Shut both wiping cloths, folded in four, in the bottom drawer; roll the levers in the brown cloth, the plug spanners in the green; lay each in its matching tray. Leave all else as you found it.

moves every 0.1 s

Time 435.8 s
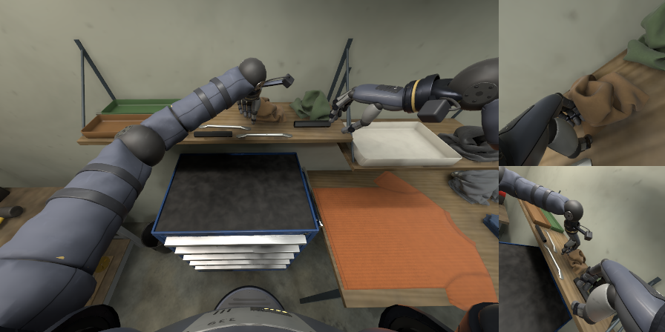C548 R554562345478594526440466572026t515526624i521567626m504567625r487568622l473570609e627561262 L497586390500600503508503400025t515473624i521433625m504433625r488432622l473430609e435559318 E500549

L500503500
L500503500t500501501
Li499500501
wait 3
Lt500502500
Lt500496500i501506500m500504500r500504500l500504500
Lt500495500m500505500r500505500
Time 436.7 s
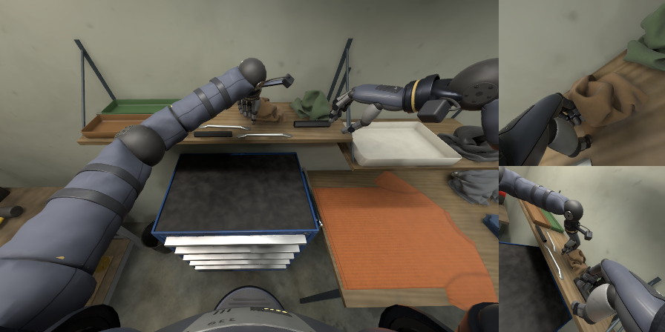C548 R554562345478594526440466572026t515526624i521567626m504567625r487568622l473570609e627561262 L498586390500600503508503400024t515473624i521434626m504434625r488433622l473431609e435559318 E500549

Li500507499m500505500r500505500l500505500
Lt500495500i500508499m500505500r500505500l500504500
Lt500495500m500505500r500505500l500504500
L500503500t500495500i500505500m500505500r500505500l500504500
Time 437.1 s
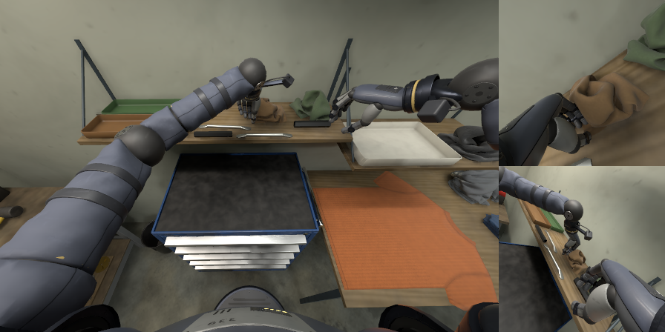C548 R554562345478594526440466572026t515526624i521567626m504567625r487568622l473570609e627561262 L498586390500600503508503400011t515467625i521442625m504440625r488439622l473437609e435559319 E500549

Lt500494500i500505500m500505500r500505500l500504500
Lt500494500i500505500m500505500r500505500l500504500
Lt500493500i500506500m500506500r500505500l500504500
Lt500492499i500506499m500506499r500505500l500504500
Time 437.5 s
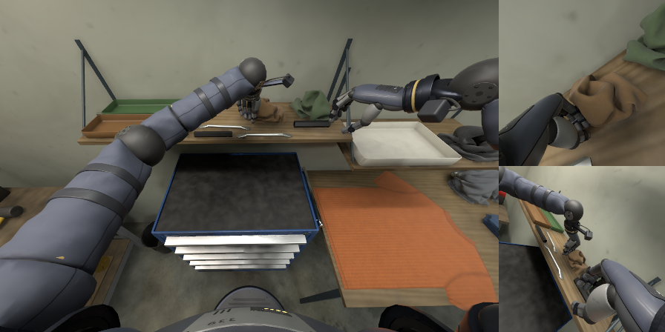C548 R554562345478594526440465572026t515526624i521567626m504567625r487568622l473570609e627561263 L498586390500600502508502400001t515463626i521448626m504447626r488446622l472442609e435559319 E500549

Lt500490499i500506499m500506500r500505500l500504500
Lm500505500r500505500l500504500
Lt501494498i499502499m500501499r500504500l500506500
Lt501487496i499506498m500504498
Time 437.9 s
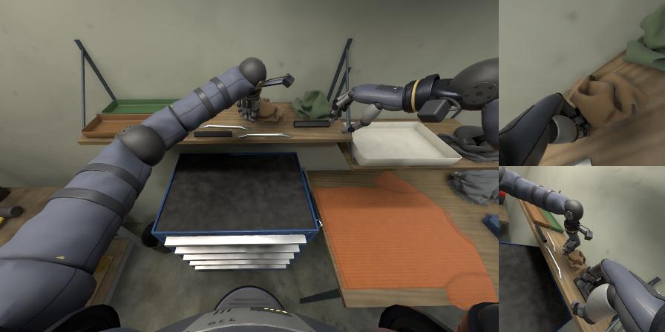C548 R554562345478594526440465572026t515526624i521567626m504567625r487568622l473570609e627561263 L498586390500600502508502400000t514460626i521451625m504452626r488452622l472448609e435559319 E500549

Lt502483495i499507497m500504498
Li499507497
hold
hold
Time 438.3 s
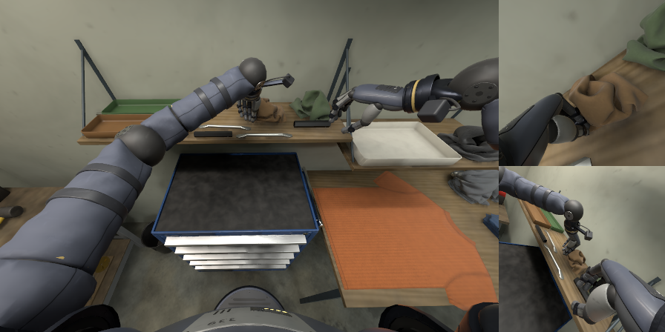C548 R554562345478594526440465572026t515526624i521567626m504567625r487568622l473570609e627561262 L498586390500600502508502400000t514458626i521450625m504452625r488453622l472451609e435559319 E500549

L499498501t503479492i499511495m501505497
L498494502t503474490i498514494m501507497
L497487502501500501500t503474490
L497482500t504475490i499515494
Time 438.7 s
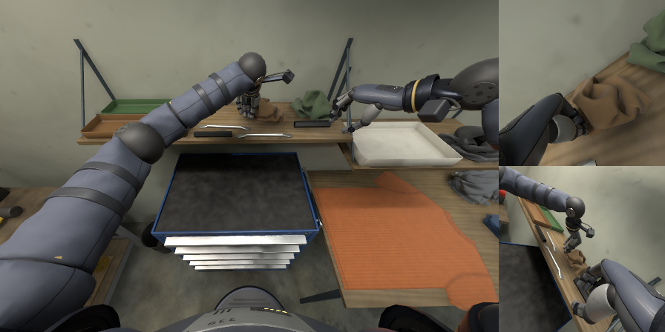C548 R554562345478594526440466572026t515526624i521567626m504567625r487568622l473570609e627561262 L497582390499600503508503400000t512456625i517448626m503452626r488453622l472451609e435557318 E500549

L499479498503501500500
L500478498505503500500
L500478499506504500500i503516494
L500478500506505500500t503500499i504501500m501497499r500497500l500497500
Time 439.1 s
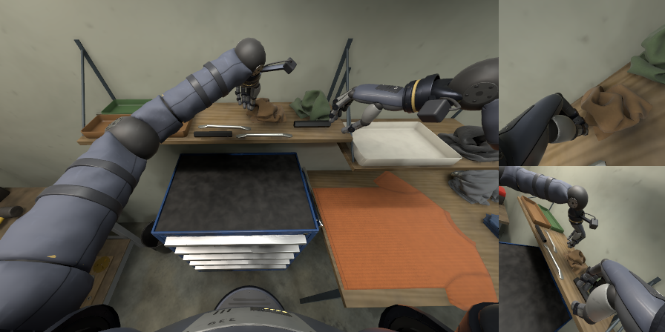C548 R554562345478594526440465572026t515526624i521567626m504567625r487568622l473570609e627561262 L497573390500599510503510401000t512457625i517449625m503452626r488453622l472451609e433554319 E500549

L499478501505505500500
L499478501505505500500l500497500
L500478500506505500500t502493497i501504498m500501499
L500477500506504500500t502484494i499508496m500503498
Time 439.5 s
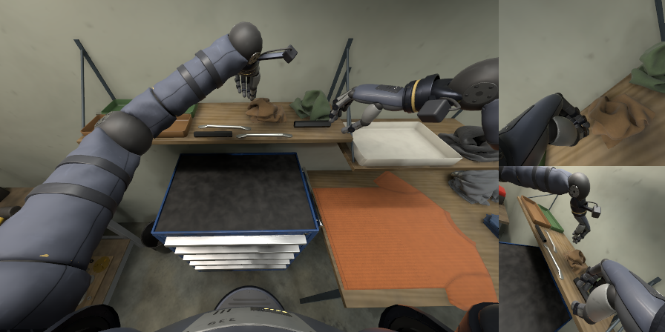C548 R554562345478594526440466572026t515526624i521567626m504567625r487568622l473570609e627561262 L497563390501598518496518402000t514458624i521449626m504450625r488450622l472447609e431551318 E500549

L500478501505504500500t502481493i499510496m500504498e494488499
L500481502504504500500t503478491i499512495m501505498e495490499
L499486502504503500500t503481492i499512495
L500490502503502500500t503486494i498509496m500504498
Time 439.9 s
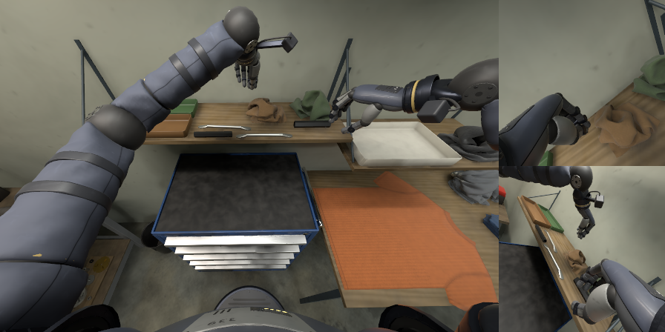C548 R554562345478594526440466572026t515526624i521567626m504567625r487568622l473570609e627561262 L497556391502597524491524403000t514454624i522449626m505450625r488450622l472447609e429547318 E500549

L500495501t502487495m500504498
Lt502486494
Lt503485494i499510496
Li499511496
hold
Li499510496
Lt503487495i499509496
hold
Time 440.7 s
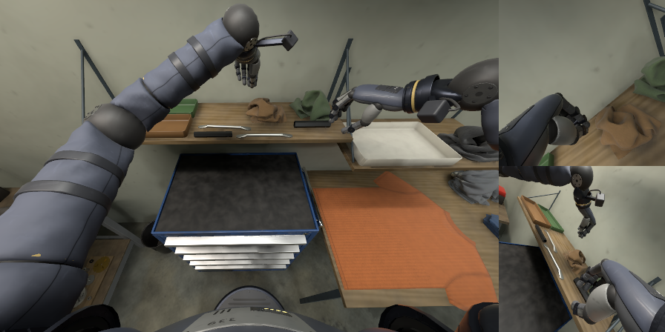C548 R554562345478594526440466572026t515526624i521567626m504567625r487568622l473570609e627561262 L497555391502597525491525404000t514455624i522448626m504450625r488450622l472447609e429547318 E500549

Lt503486494i498510496
Lt503484494
Li499511496
Lt503485494i499511496
Lt502489496i499509497m500503499
Lt502491496i499508497
Lt502492497i500508497
Lt502492497i500507497m500502499
Lt502489496i499508497m501503498
Lt502488495
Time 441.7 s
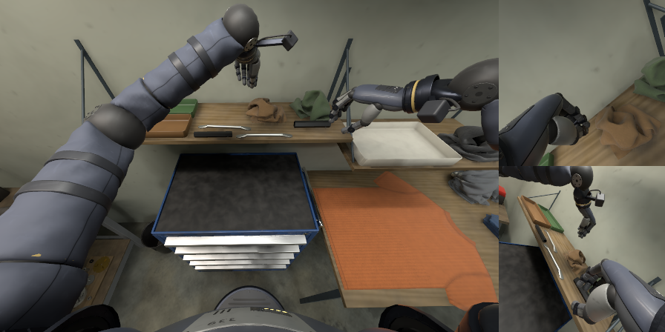C548 R554562345478594526440466572026t515526624i521567626m504567625r487568622l473570609e627561262 L497555391502597525491525404000t514455624i522448626m504450625r488450622l472447609e429547318 E500549

Lt503487495i498509497
Lt503486494m500504498
Li499510496
Lt502489496i500509497m500503499
hold
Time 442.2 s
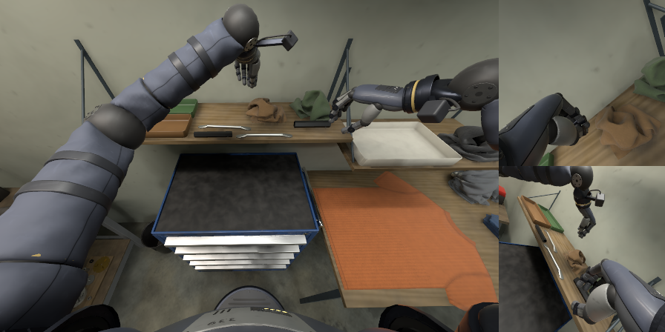C548 R554562345478594526440466572026t515526624i521567626m504567625r487568622l473570609e627561262 L497555391502597525491525404000t514455624i521448626m504450625r488450622l472447609e429547318 E500549

hold
Lt502492498i499506498m500502499
Lt502494498i499504498
Lt502496498i499503498m500501499
Lt501498499i499502499
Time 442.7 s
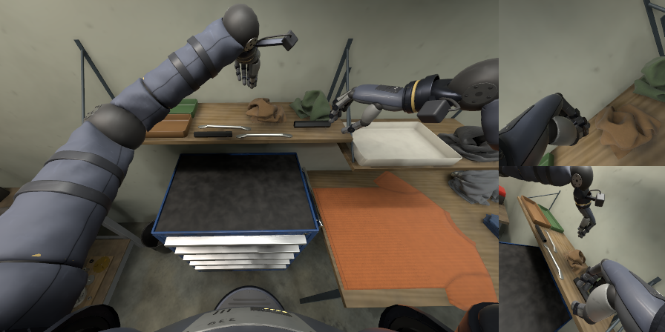C548 R554562345478594526440466572026t515526624i521567626m504567625r487568622l473570609e627561262 L497555391502597525491525404000t514457624i521450625m504450625r488450622l472447609e429547318 E500549

Lt502495499i499502499
Lt502490497i499504498m500502499
Lt502489496
Lt502491497
Lt503491497
Lt503490496
Lt503490497
hold
Lt503489496i500505498m501502499
Lt503491497i500504499
Lt503492498i500503499m500501500
Lt502493498i499502499m500501500
hold
Lt502496499i499501500m500501500
Lt502494498i500502499m500501499
Lt502492498i500503499
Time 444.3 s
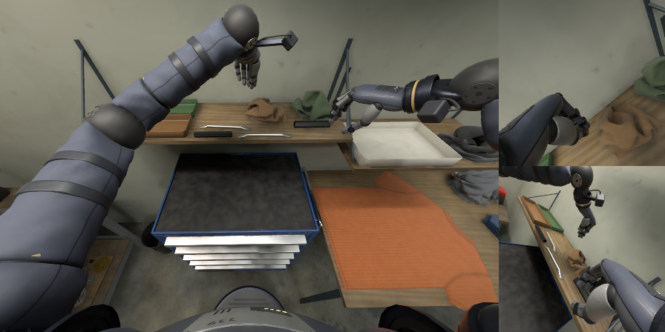C548 R554562345478594526440466572026t515526624i521567626m504567625r487568622l473570609e627561262 L497555391502597525491525404000t513457625i521450626m504450625r488450622l472447609e429547318 E500549

L499502500t502495498i500500499m500499499r499497500l500498501
L499506500498499500500t502505499i500493500m500492500r500492500l500492501
L499512500496498500500t502514500i501486501m500487501r500487500l500489500
L500515500496498500500t502515500i500486500m500491500r501491499l500487500
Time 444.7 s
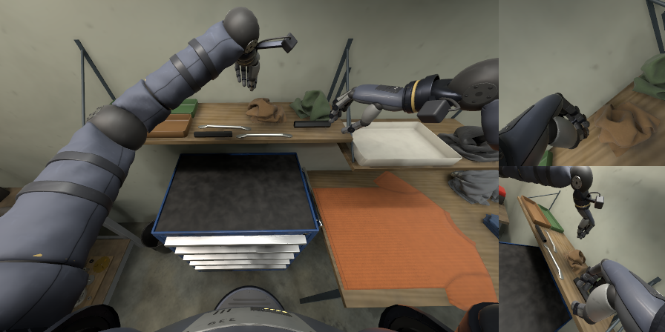C548 R554562345478594526440466572026t515526624i521567626m504567625r487568622l473570609e627561262 L497558391501598522492522403003t515462624i521445626m504443625r488442622l472440610e430548318 E500549

L500518501495497500500m500491500r500491500
L500520501494496500500t500505500i499495499
L500522500494496500500
L500522500494497500500
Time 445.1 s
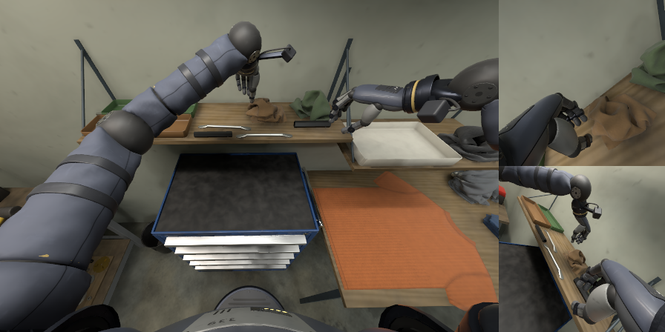C548 R554562345478594526440466572026t515526624i521567626m504567625r487568622l473570609e627561262 L497566391500599514497514401023t515473624i521434625m504434625r488434622l472432610e432551319 E500549

L499522500494496500500
L499521501494496500500
L500521501494497500500
L502521501495497500500
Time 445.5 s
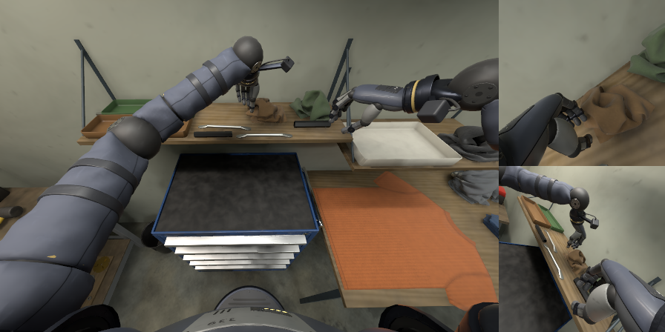C548 R554562345478594526440466572026t515526624i521567626m504567625r487568622l473570609e627561262 L496576391500600505502505400024t515473624i521434625m504434625r488433622l472431610e435554319 E500549

L503520502496497500500
L503517503497498500500e506502500
L502513504498499500500
L501509505
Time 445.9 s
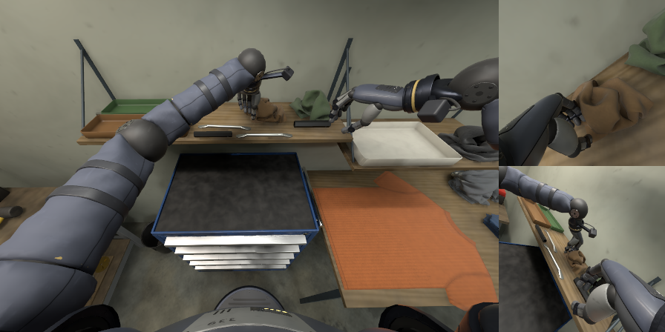C548 R554562345478594526440466572026t515526624i521567626m504567625r487568622l473570609e627561262 L498583393500600500505500400024t515473624i521434625m504434625r488433622l472431610e438556318 E500549

L500506504
hold
hold
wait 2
L500501500
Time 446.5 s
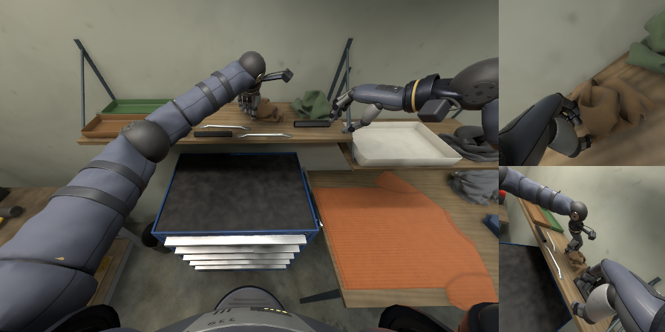C548 R554562345478594526440466572026t515526624i521567626m504567625r487568622l473570609e627561262 L498585394500600500505500400024t515473624i521434625m504434625r488433622l472431610e438556319 E500549

L500502500i501500501
L500503500
L500503500
L500504500
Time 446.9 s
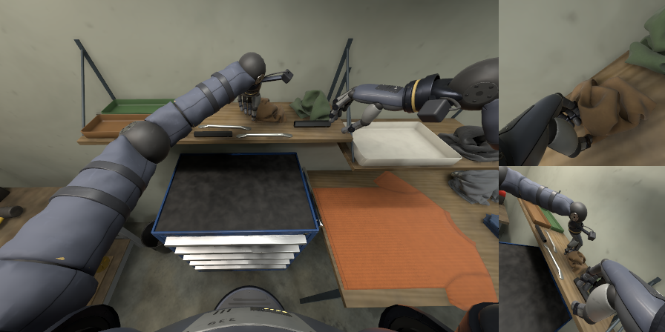C548 R554562345478594526440466572026t515526624i521567626m504567625r487568622l473570609e627561262 L498585394500600500505500400024t515473624i521434626m504434625r488433622l472431610e438557319 E500549

L500504500i500499500
L500504500
hold
L500504500
hold
Li500498500
hold
Lt500498500i500501500m500501500r500502500l500503499
Lt500495500i500503500m500505500r500505500l500506499
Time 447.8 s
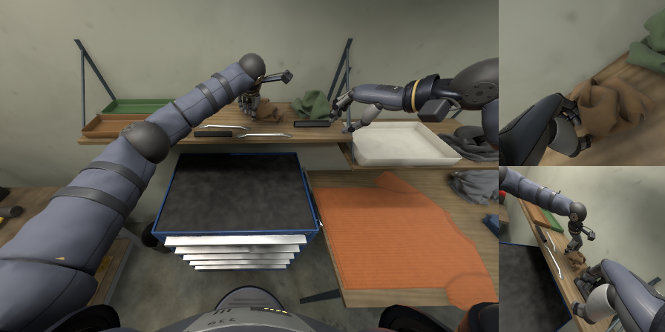C548 R554562345478594526440466572026t515526624i521567626m504567625r487568622l473570609e627561262 L498585394500600501505501400022t515472624i521435625m504434625r488434622l472433609e438557319 E500549

Li500503500r500505500
Lt500496500i500504500m500505500r500505500l501505500
L500504499t500496500m500505500r500505500l501504500
Lt500496500i500504500m500505500r500505500l500504500
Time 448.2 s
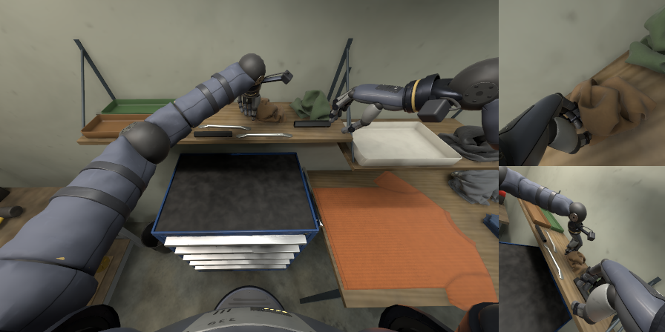C548 R554562345478594526440466572026t515526624i521567626m504567625r487568622l473570609e627561262 L498585394500600501505501400012t515467624i521438625m504441625r488441622l473440609e438557319 E500549

Lt500496500i500504500m500505500r500505500l500504500
Lt500496500i500504500m500505500r500505500l500504500
Lt500496500i500504500m500505500r500505500l500504500
Lt500495500i500504500m500505500r500506500l500504500
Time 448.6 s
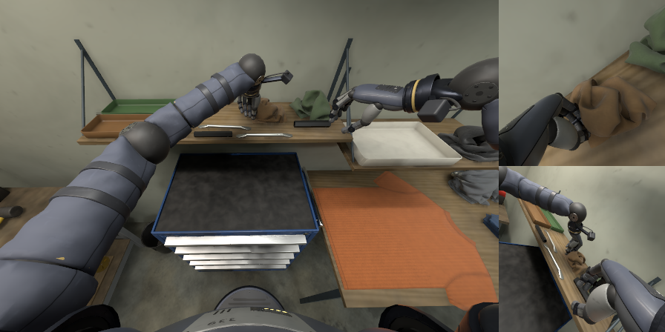C548 R554562345478594526440466572026t515526624i521567626m504567625r487568622l473570609e627561262 L498585394500600501505501400002t515462624i521442625m504447625r488447622l472445609e438557319 E500549

L500505500499500500500t500495500i500504500m500505500r500506500l500504500
Lt499495500i500505500m500505500l500505500
L500504499t500494500i500505500l500504500
Li500499500
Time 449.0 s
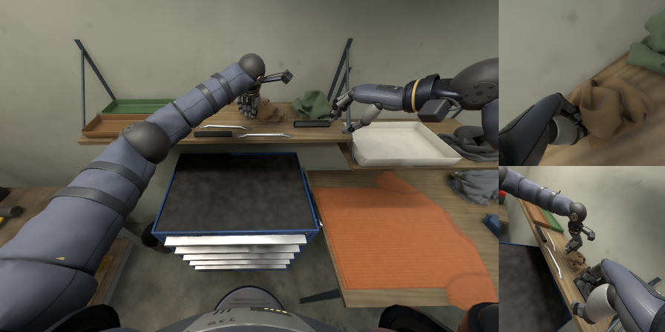C548 R554562345478594526440466572026t515526624i521567626m504567625r487568622l473570609e627561262 L498585394500600501505501400000t515458625i521446626m503452626r488452622l472450609e438557319 E500549

L500505499t500496499i500502499r500501500
Lt500493497i500505498m501504498
Lt501487496i499509498m501505498
hold
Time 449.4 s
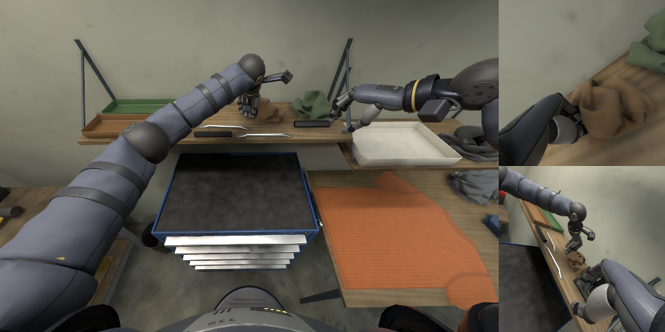C548 R554562345478594526440466572026t515526624i521567626m504567625r487568622l473570609e627561262 L498585394500600501505501400000t515455625i521448626m504452626r488453622l472451609e438557319 E500549

hold
Li500507498
hold
L500500501500500500500t501488496i500508497
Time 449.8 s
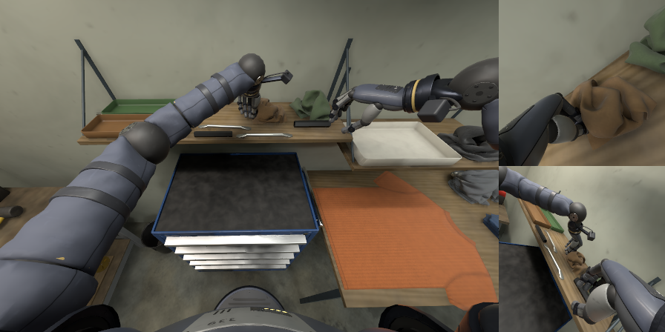C548 R554562345478594526440466572026t515526624i521567626m504567625r487568622l473570609e627561263 L498585394500600501505501400000t515456625i522448626m504452626r488453622l472451609e438557319 E500549

Li499508497
L500500500499500500500
L499497499
L498491498499500501500
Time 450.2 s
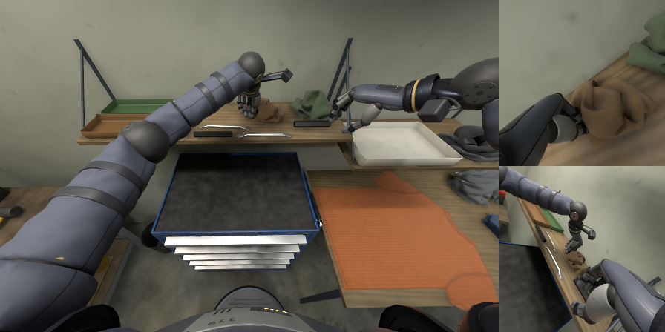C548 R554562345478594526440466572026t515526624i521567626m504567625r487568622l473570609e627561262 L497584393500600500506500400000t514455625i522448626m504452626r488453622l472451609e438557318 E500549

L498487498500501501500
L499487497502501500500
L498488495503501500500
L497489493503502500500
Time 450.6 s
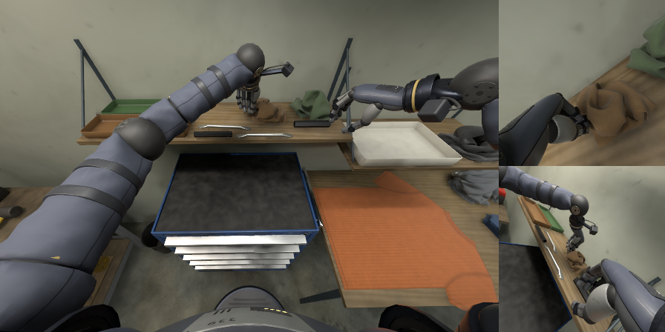C548 R554562345478594526440466572026t515526624i521567626m504567625r487568622l473570609e627561262 L497579392500600503504503400000t514455625i522448626m504452626r488453622l472451609e436555319 E500549

L498491493503502500500
L498494495
L499496497t501502499i499502499m500497499r500496500l500497500
hold
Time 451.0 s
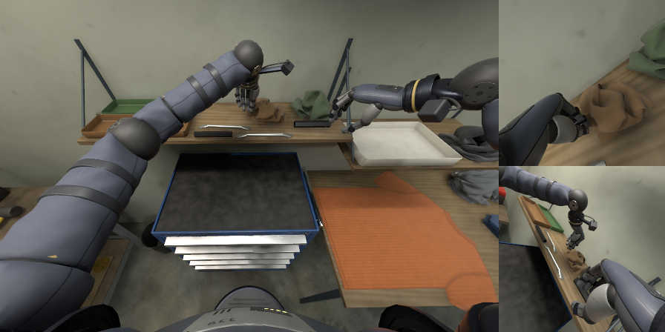C548 R554562345478594526440466572026t515526624i521567626m504567625r487568622l473570609e627561262 L496576390500600505503505400000t514457625i521448626m504451626r488451622l472449609e434555319 E500549

Lm500498499l500497500
Lt501492497i500506498m500501499
Lt502488496i500507498m500503499
hold
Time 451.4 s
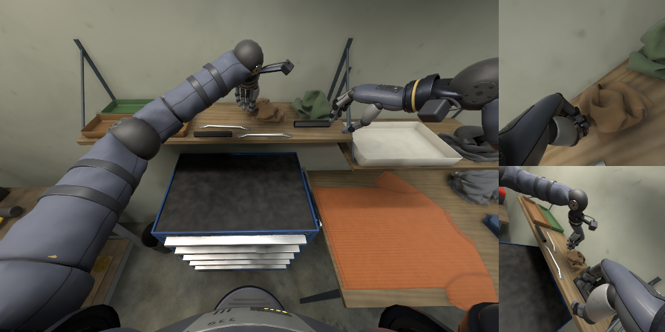C548 R554562345478594526440466572026t515526624i521567626m504567625r487568622l473570609e627561262 L496576390500600505503505400000t514456624i522449626m504450625r488449622l472447609e434554318 E500549

L500499500501501500500t502495498i499502499m500498500r500496500l500496501
L500498500501502500500t501510501i500490501m500489501r499486501l499488502
L500496500501504500500t501523501i500481501m499479501r500481501l499480501
L500494500501506500500t501522501i500480500m500478500r500480500l499481500
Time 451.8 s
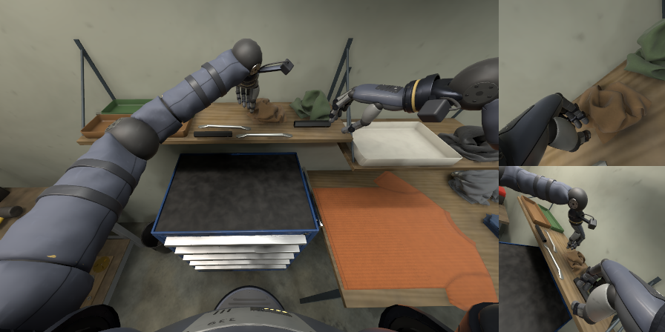C548 R554562345478594526440466572026t515526624i521567626m504567625r487568622l473570609e627561262 L496575390500600506498506400020t515470625i522436627m503435626r487434623l471431611e433554318 E500549

L500494500501507500500t500518500i499485499m501485499r501488499l501487499
L501494500501507500500i499492498m501493499r500493499l502493499
L502493500501507499500l501497499
L502492501501508499500i500498500
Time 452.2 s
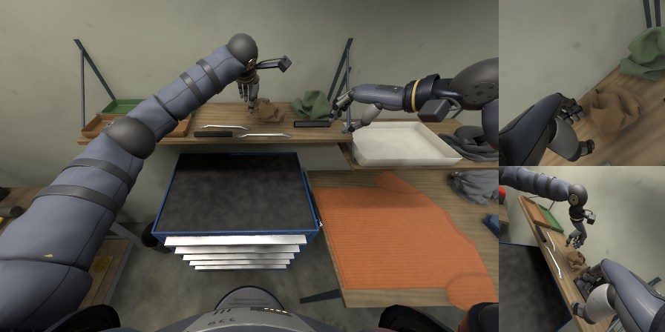C548 R554562345478594526440466572026t515526624i521567626m504567625r487568622l473570609e627561262 L497572391501600508487508401043t515482625i521425625m504424625r487424622l472422609e431554318 E500549

L501493501501508500500
L502494501501508500500
L502495501502508500500
L501495501502508499500
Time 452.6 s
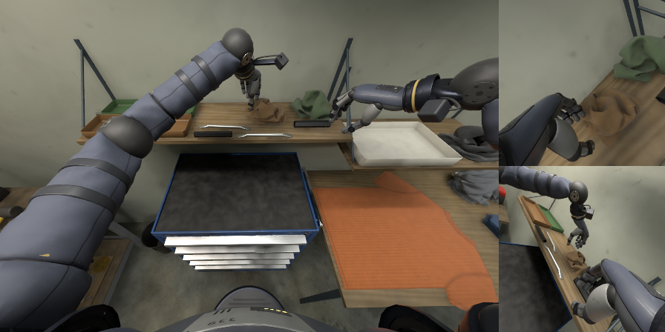C548 R554562345478594526440466572026t515526624i521567626m504567625r487568622l473570609e627561262 L498570391502600510475510404044t515483625i521424626m504424625r487424622l472422609e430553318 E500549

L501496502501507499500
L501497502501507500500
L503498501501508500500
L502499501501508500500
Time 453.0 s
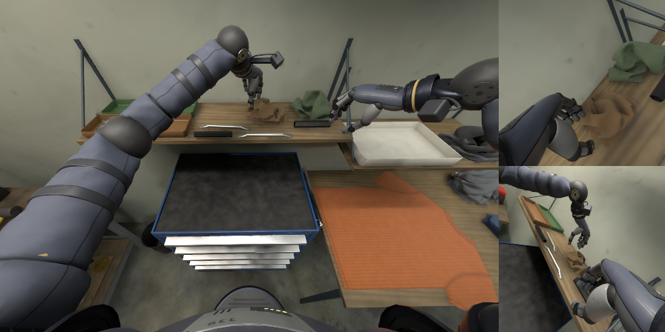C548 R554562345478594526440466572026t515526624i521567626m504567625r487568622l473570609e627561262 L499569392504599511465511407044t515483625i521424626m504424625r487424622l472422609e429554318 E500549

L503499502501508499500
L502499502501508499500
L503500502501508499500
L503501502500507500500
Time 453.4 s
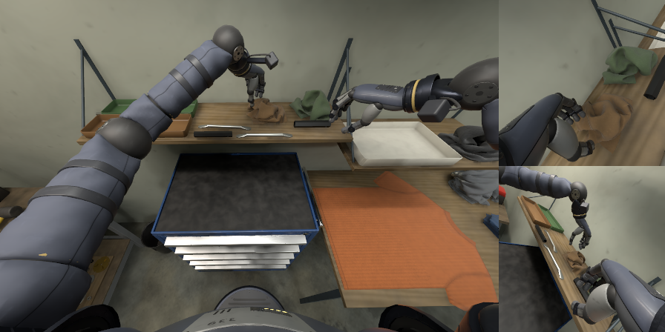C548 R554562345478594526440466572026t515526624i521567626m504567625r487568622l473570609e627561262 L500569393506599511454513412044t515483625i521424626m504424625r487424622l472422609e429554318 E500549

L504501502500507500500
L504500503501508500500
L503500504501508499500e500498500
L503500504500508499500
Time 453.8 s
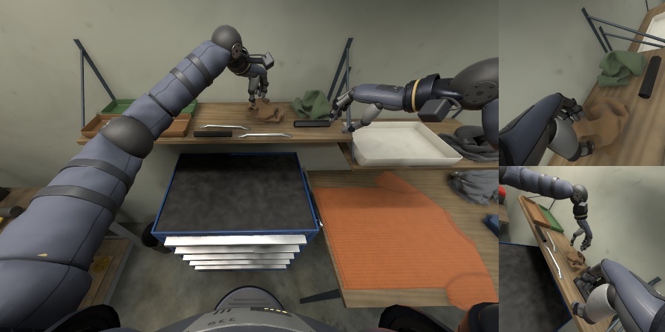C548 R554562345478594526440466572026t515526624i521567626m504567625r487568622l473570609e627561262 L502569394508599511444514418044t515483625i521424626m504424625r487424622l472422609e430554318 E500549

L502500504500508500500
L503500503501508500500
L504500503501508499500
L504501503500508499500
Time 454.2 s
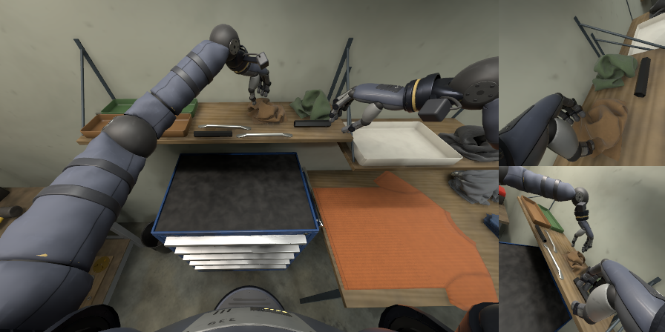C548 R554561345478594526440466572026t515526624i521567626m504567625r487568622l473570609e627561262 L504569396510599511435514426044t515483625i521424626m504424625r487424622l472422609e432553319 E500549

L503502503500507500500
L503501503501507500500
L503503503501507499500
L502507502500506499500
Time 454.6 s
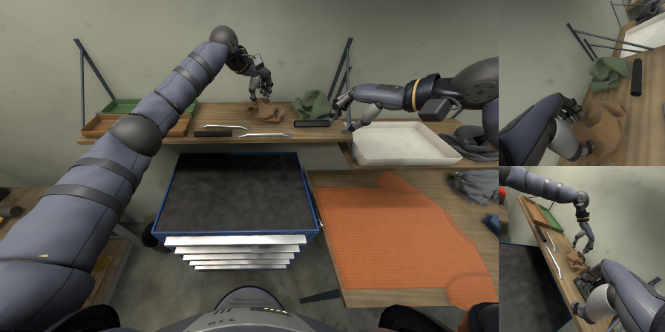C548 R554561345478594526440466572026t515526624i521567626m504567625r487568622l473570609e627561262 L505570397511599510427515433044t515483625i521424626m504424625r487424622l472422609e435553319 E500549

L501512502500504500500
L501516502
L501516501
L500513500
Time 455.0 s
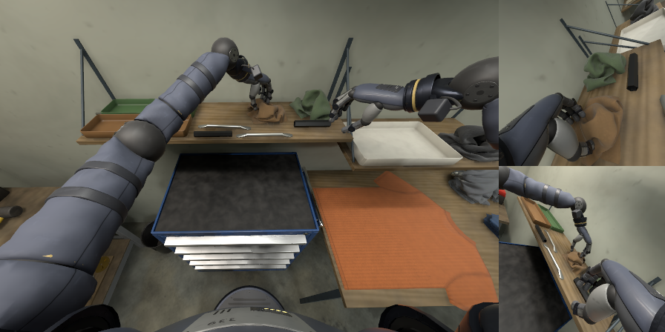C548 R554561345478594526440466572026t515526624i521567626m504567625r487568622l473570609e627561262 L505576398511599510425515435044t515483625i521424626m504424625r487424622l472422609e436556318 E500549

L499507500
hold
hold
Lt500497500i500502500m500501500r500502500l500502500
Lt500494500i500505500m500505500r500505500l500505500
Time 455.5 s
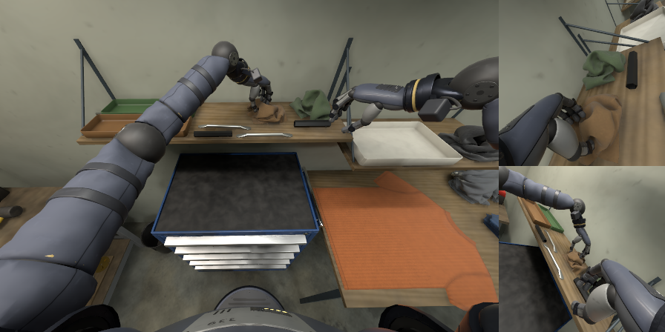C548 R554561345478594526440466572026t515526624i521567626m504567625r487568622l473570609e627561262 L505577398511599510426515435042t515481625i521425626m504425625r487425622l472423609e435557318 E500549

Lt500494500i500505500r500505500l500505500
Lt500495500i500506500m500505500r500506500l500505500
Lt500495500i500506500m500505500r500506500l500505500
Lt500495500i500506500m500505500r500506500l500505500
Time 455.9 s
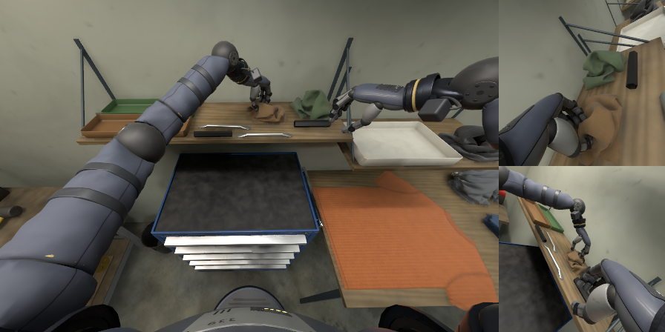C548 R554561345478594526440466572026t515526624i521567626m504567625r487568622l473570609e627561262 L505577398511599510426515435028t515475625i521433626m504432625r487432622l472430609e436557318 E500549

Lt500495500i500506500m500505500r500506500l500505500
Lt500495500i500506500m500505500r500506500l500505500
Lt500495500i500506500m500505500r500506500l501505500
Lt500495500i500506500m500505500r500506500l501505500
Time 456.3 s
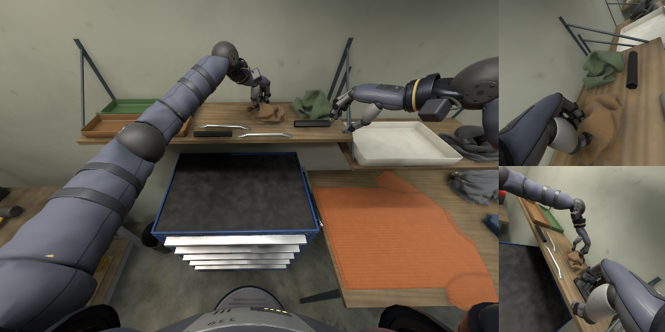C548 R554561345478594526440466572026t515526624i521567626m504567625r487568622l473570609e627561262 L505577398511599510426515435015t515469625i521440626m504438625r487440622l472436609e435557318 E500549

Lt500495500i500506500m500505500r500506500l500505500
Lt500494500i500506500m500505500r500506500l500505500
Lt500494500i500507500m500505500r500506500l500505500
Lt500494499i500507499m500505500r500506500l500505500
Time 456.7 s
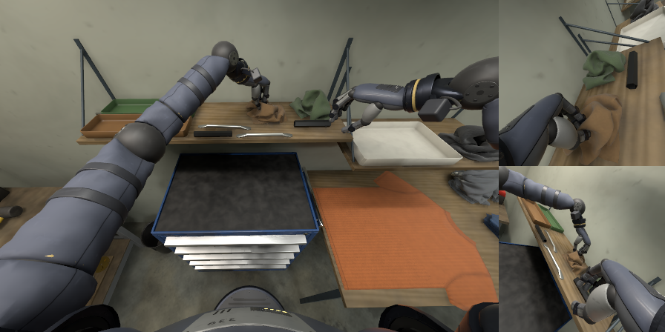C548 R554561345478594526440466572026t515526624i521567626m504567625r487568622l473570609e627561262 L505577398511599510426515435002t515462625i521447626m504444625r487447622l472442609e435557318 E500549

Lt500494499i500507498m500505500r500506499l500505500
Lt500493500i500506498m500505500r500505499l500505500
Lt500494500m500506500l500505500
Lt500498499i500502499m500506499l500505500
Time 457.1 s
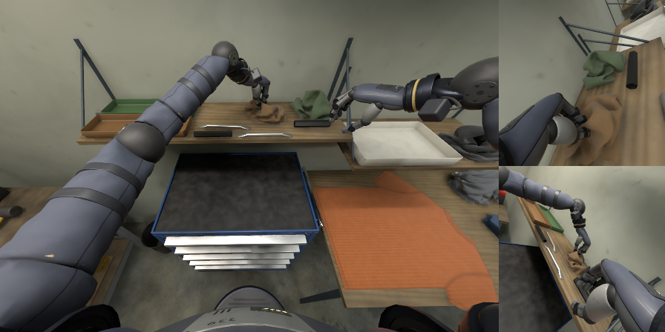C548 R554561345478594526440466572026t515526624i521567626m504567625r487568622l473570609e627561262 L505577398511599510426515435000t515462626i522448626m504448627r487453621l472449609e435557318 E500549

Lt501491497i499505498m500503498
Lt502481494i499510497m501504497
Lt503474490i498513495m501506496
Lt503473489i498515494
hold
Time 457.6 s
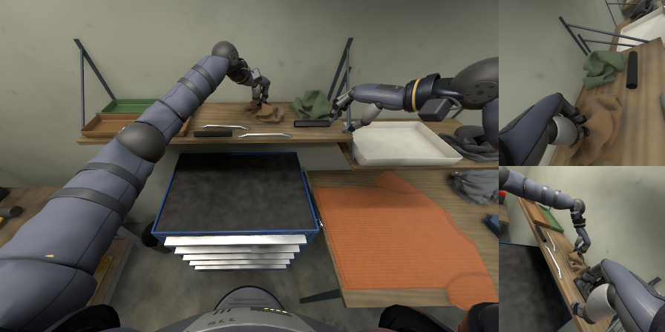C548 R554561345478594526440466572026t515526624i521567626m504567625r487568622l473570609e627561262 L505577398511599510426515435000t514459625i521448626m504449626r487453621l472451609e436557318 E500549

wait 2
L500496499
L500490499501500499500
L500484499
L500480499501500499500
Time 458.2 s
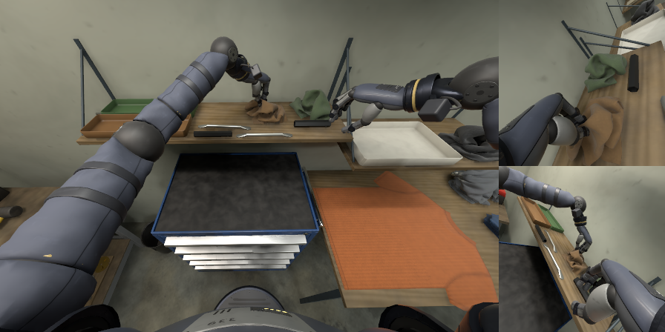C548 R554561345478594526440466572026t515526624i521567626m504567625r487568622l473570609e627561262 L505574398512599511426516435000t514459625i521448626m504449626r487453621l472451609e435556318 E500549

L501476499502500498500
L501474499502500498500
L499474498502499497500
L499474498503499496500
